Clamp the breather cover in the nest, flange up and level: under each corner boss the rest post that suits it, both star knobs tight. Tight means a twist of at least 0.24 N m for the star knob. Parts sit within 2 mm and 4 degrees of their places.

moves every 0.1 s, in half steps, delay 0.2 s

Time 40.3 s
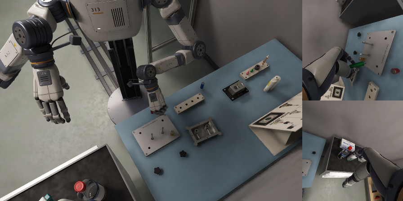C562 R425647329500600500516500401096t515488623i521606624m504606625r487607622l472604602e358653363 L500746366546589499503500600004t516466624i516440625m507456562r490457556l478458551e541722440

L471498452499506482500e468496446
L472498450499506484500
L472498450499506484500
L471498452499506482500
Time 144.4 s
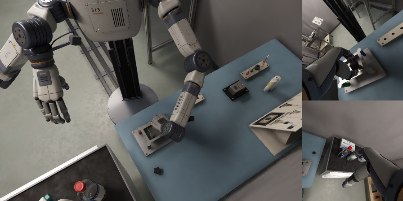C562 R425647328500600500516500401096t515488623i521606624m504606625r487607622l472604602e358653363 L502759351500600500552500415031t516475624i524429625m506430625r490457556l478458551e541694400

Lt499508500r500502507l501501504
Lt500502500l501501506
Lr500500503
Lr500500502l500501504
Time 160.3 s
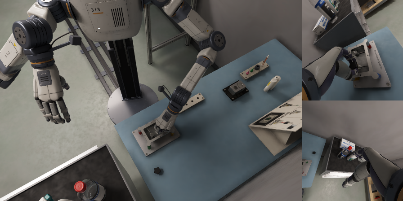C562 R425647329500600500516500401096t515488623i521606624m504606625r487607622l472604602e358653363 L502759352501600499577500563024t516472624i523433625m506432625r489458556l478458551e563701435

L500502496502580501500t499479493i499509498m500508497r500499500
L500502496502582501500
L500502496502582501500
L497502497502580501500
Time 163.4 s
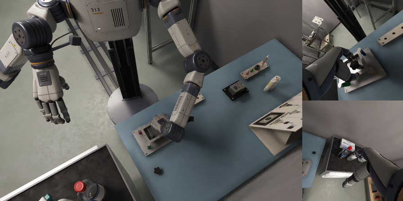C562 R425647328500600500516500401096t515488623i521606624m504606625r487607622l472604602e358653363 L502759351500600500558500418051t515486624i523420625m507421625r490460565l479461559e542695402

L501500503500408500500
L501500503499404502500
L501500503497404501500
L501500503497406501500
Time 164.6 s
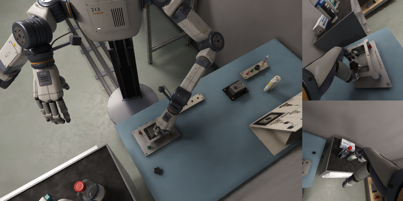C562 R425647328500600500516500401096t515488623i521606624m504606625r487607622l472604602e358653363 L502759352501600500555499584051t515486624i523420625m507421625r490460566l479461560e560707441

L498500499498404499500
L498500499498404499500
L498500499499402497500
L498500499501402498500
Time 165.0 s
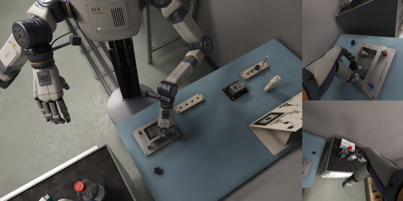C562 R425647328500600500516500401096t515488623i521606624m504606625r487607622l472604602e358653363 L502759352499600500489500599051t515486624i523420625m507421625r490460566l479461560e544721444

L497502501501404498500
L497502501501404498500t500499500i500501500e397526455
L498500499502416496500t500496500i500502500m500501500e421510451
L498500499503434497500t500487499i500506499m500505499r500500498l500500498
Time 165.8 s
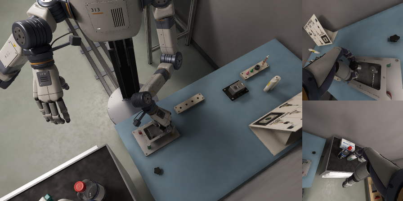C562 R425647328500600500516500401096t515488623i521606624m504606625r487607622l472604602e358653363 L501759351500600500406500534039t515478624i523424625m507424624r490460565l479461558e514730433

L500500500t499503501i500499501m500499501
Lt500492499i500505500m500505500r500500499l500500499
Lt502479494i499511497m499511497r500500497l501500497
Lt500497500i500503500m500502500r500500501l501500500
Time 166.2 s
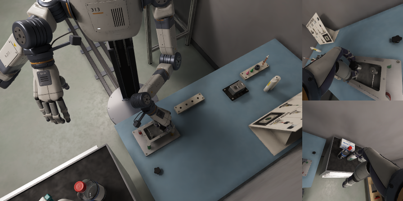C562 R425647328500600500516500401096t515488623i521606624m504606625r487607622l472604602e358653363 L501759351501600500406501534037t515477624i523426626m507425625r490460566l479461559e513730433

Lt500493498i500503499m500502499r500500499l500500499
Lt501483495i499508498m500507498r500499498l500499498
Lt502476492i499512497m500511497r500500497l500500497
Lr500500497l501499498
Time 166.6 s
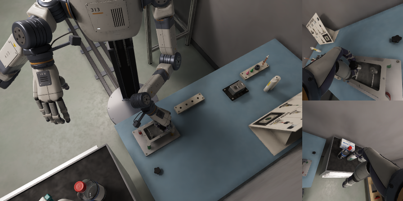C562 R425647328500600500516500401096t515488623i521606624m504606625r487607622l472604602e358653363 L501759351501600500406501534026t516471623i524431625m506430624r490460564l479461557e513730433

Lt502476491i499512497m499512496r500500497l500499498
Li498512497l500499498
Lt502476491r500500497l500500498
Li498512497r500499497l500499498
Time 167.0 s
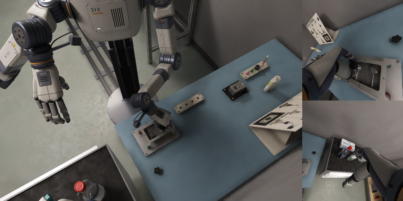C562 R425647328500600500516500401096t515488623i521606624m504606625r487607622l472604602e358653363 L501759351501600500406501534024t516470623i524432625m506431624r490460560l479460554e513730433

hold
hold
L502500501500514500500r500499499l500499498
L502500501500530500500
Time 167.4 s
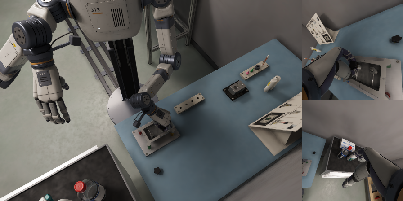C562 R425647328500600500516500401096t515488623i521606624m504606625r487607622l472604602e358653363 L501759351501600500406501534024t516470623i523432625m506431624r490459557l478459552e513730433

L502500501500546500500
L502500501500558500500t500476491r499499499e566492528
L502500501500566500500
L502500501499568502500
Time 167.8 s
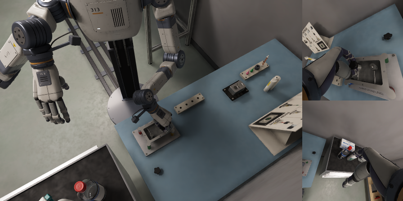C562 R425647329500600500516500401096t515488623i521606624m504606625r487607622l472604602e358653363 L501759351501600500420501560024t516471623i523432625m505431624r490458556l478458551e522729437

L503500499499568502500
L503500499500570500500
L503500499500568500500e577464515
L503500499500568500500
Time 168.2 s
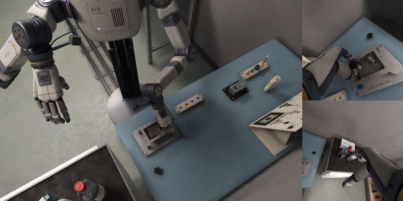C562 R425647329500600500516500401096t515488623i521606624m504606625r487607622l472604602e358653363 L501759352501600500458500591024t516471623i523433625m505431624r490457556l478458550e537725443

L503500499499568502500
L503500497499568502500
L503500497500568500500
L502500496500568500500
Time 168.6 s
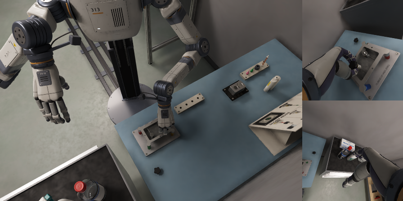C562 R425647329500600500516500401096t515488623i521606624m504606625r487607622l472604602e358653363 L502759352501600500505500600024t516471623i523433625m505431624r490457556l478458550e551716444

L502500496499566502500
L502500496499566502500
L502500495499568502500
L502500495502568501500t499475491m501510497
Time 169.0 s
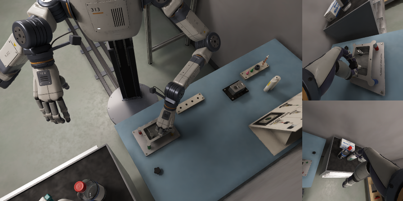C562 R425647329500600500516500401096t515488623i521606624m504606625r487607622l472604602e358653363 L502759352501600500551500586024t516471624i523433625m505431624r490457556l478458550e561706440

L501500494502568501500
L500500496499566502500
L500500496499554502500
L498500495499540502500
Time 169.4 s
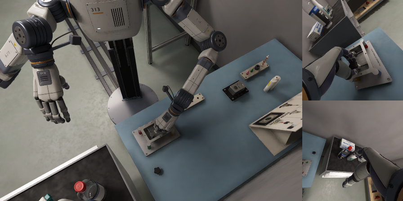C562 R425647329500600500516500401096t515488623i521606624m504606625r487607622l472604602e358653363 L502759352501600500585499553024t516471624i524433625m506431624r490457556l478458550e563700433

L498500495500522500500
hold
hold
L498500495500512500500
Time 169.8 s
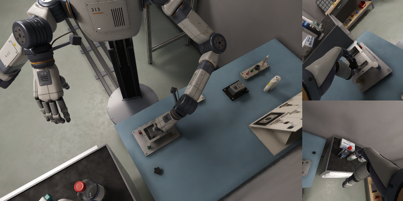C562 R425647329500600500516500401096t515488623i521606624m504606625r487607622l472604602e358653363 L503759352501600500593500536024t515471624i524433625m506431624r490457556l478458550e562700430

L498500495500524500500
L498500495500538500500
L498500495500550500500
L496500494500554500500
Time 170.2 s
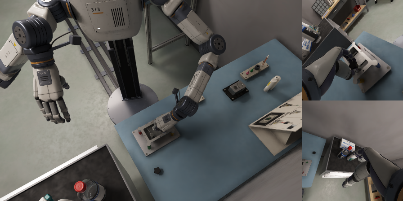C562 R425647329500600500516500401096t515488623i521606624m504606625r487607622l472604602e358653363 L503759352501600500598499521024t515471624i524433625m506431624r490457556l478458550e560699426

L496500494500556500500
L496500494500556500500
L496500494500556500500
L496500494500556500500
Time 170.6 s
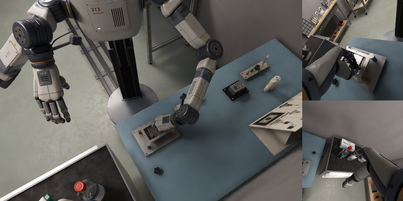C562 R426647329500600500516500401096t515488623i521606624m504606625r487607622l472604602e358653363 L503759352501600500598499482024t515471624i524433625m507431624r490457556l478458550e555699418

L495500496500556500500
L495500496500556500500
L494500495500556500500
L494500495500556500500
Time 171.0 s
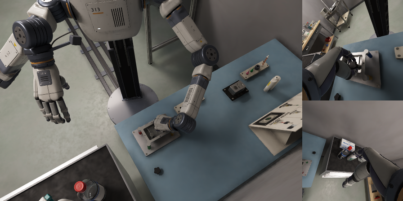C562 R426647329500600500516500401096t515488623i521606624m504606625r487607622l472604602e358653363 L503759351500600499584500445024t515471624i524433625m507431625r490457556l478458550e548697409

L495500498500554500500
L495500498500544500500
L495500498500532500500
L494500499500520500500
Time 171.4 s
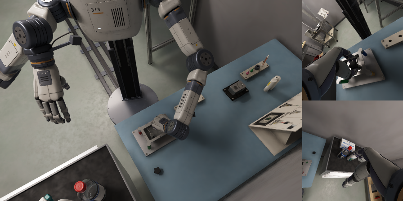C562 R425647328500600500516500401096t515488623i521606624m504606625r487607622l472604602e358653363 L503759351500600499559500419024t515471624i524433625m507431625r490457556l478458550e542695402

hold
hold
hold
Lt500481494i499508498m500508497
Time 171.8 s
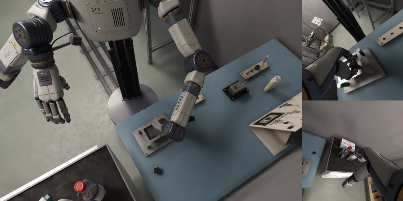C562 R426647328500600500516500401096t515488623i521606624m504606625r487607622l472604602e358653363 L503759351500600500552500415025t515471624i524433625m507431625r490457556l478458550e541694400

L494502499t500493498i500503499m500503499
Lt500501500i500499500m500499500
L494502499500496500500t500503500i500497500m500497500
L496502498500480500500t499504500i499495500m500495500e510498507
L496502498500460500500t499514500i499487500m500488500r500500503l500502504
L499502502500436500500t499514500m500493500r500501504l500501503
L501500503499418502500t500509500i500494500r500502507l501502506
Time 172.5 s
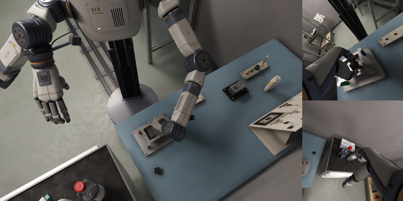C562 R425647328500600500516500401096t515488623i521606624m504606625r487607622l472604602e358653363 L502759351501600500564499423037t515477624i524427625m507425625r490457556l478458551e543695402

L504498502499406502500t500502500r500501504l500501502
L502500501499404502500r500499503l501502504e558514575
L499500502500404500500r500500502
L499500502498404499500l501501503
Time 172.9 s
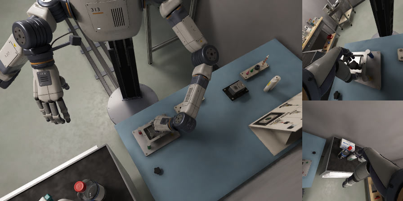C562 R426647329500600500516500401096t515488623i521606624m504606625r487607622l472604602e358653363 L503760351501600500597499476051t515486624i523420625m507421625r490459563l478460556e553699416

L499500502497404501500r500500502
L499500502497404501500r500500502
L499500502497406501500l500499501
L497500501497410501500r500501501e498534558
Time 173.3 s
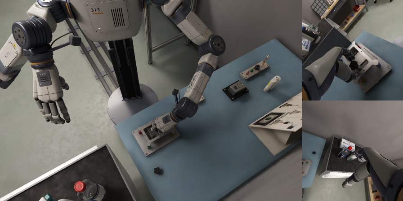C562 R425647328500600500516500401096t515488623i521606624m504606625r487607622l472604602e358653363 L502760352501600500589499545050t515486624i524420625m507421625r490459565l479462559e562700431

L497500501497408501500
L497500501500406500500
L498498499498404499500
L498500499498404499500
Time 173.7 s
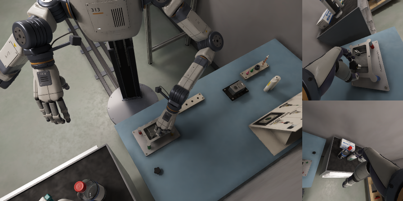C562 R425647328500600500516500401096t515488623i521606624m504606625r487607622l472604602e358653363 L502760352500600501543499590050t515486624i524420625m507421625r490460566l479461560e559708441

L498500499499402497500
L498500499499402497500
L496500498499402497500
L496502498501404498500
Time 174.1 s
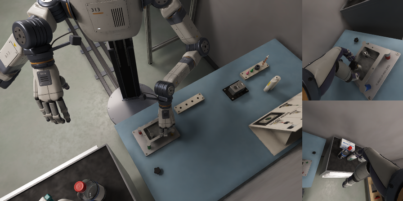C562 R425647329500600500516500401096t515488623i521606624m504606625r487607622l472604602e358653363 L502759352500600500474500597050t515486624i524420625m507421625r490460566l479461560e543722444

L498502499501404498500
L498502499501406498500t500496500i500504500m500504500e404520454
L497500501502422496500t500494500i500503500m500502500
L497500501503442497500t500497500m500502500
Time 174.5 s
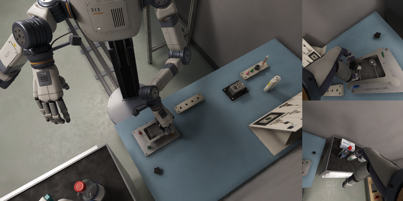C562 R425647328500600500516500401096t515488623i521606624m504606625r487607622l472604602e358653363 L502760351499600499419500558049t515485624i524421625m507422625r490460566l479461560e522730438

L497500501503466499500t501491499i500504500m500503500r500500499l500500499e469498477
Lt500500501i500502500m500501500r501500500l500501500
Lt500492499i500504500m500503500r500500499l500500499
Lt499500501i500503501m500503501r500500501l500500501
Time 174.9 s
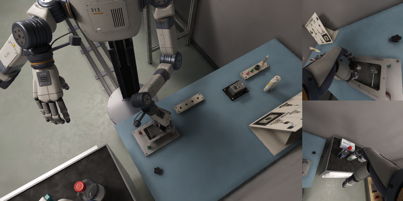C562 R425647328500600500516500401096t515488623i521606624m504606625r487607622l472604602e358653363 L501760351500600500406500533038t516478624i524426625m507425625r490460566l479461559e514730433

Lt500495499i500502500m500502500r499500500l501500500
Lt500501500i500502500m500502500r500500501l500500501
Lt500501500m500502500
Lt500498500i500504500m500504500
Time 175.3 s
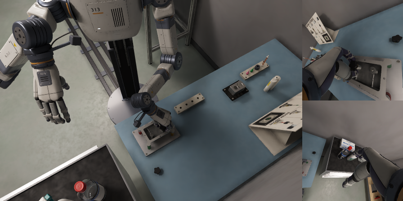C562 R425647328500600500516500401096t515488623i521606624m504606625r487607622l472604602e358653363 L501760351501600500406500534032t515475624i523428625m507428625r490460566l479461560e514729433

Li500504500m500504500
Li500505500m500505500
Lt500497500i500499500m500499500
Li500499500
Lt501492498i499505498m499505498r500500499l501500499
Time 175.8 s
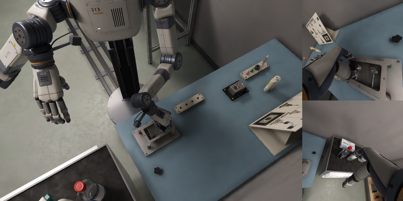C562 R426647328500600500516500401096t515488623i521606624m504606625r487607622l472604602e358653363 L502760351501600500406501534028t515474624i524432626m507431625r490460566l478461560e515729433

Lt502482494i499512497m499512496r500500497l501500497
Lt503473490i498518495m499517494
Lr500500497l501500497
Lt503473490r500500497l501500497
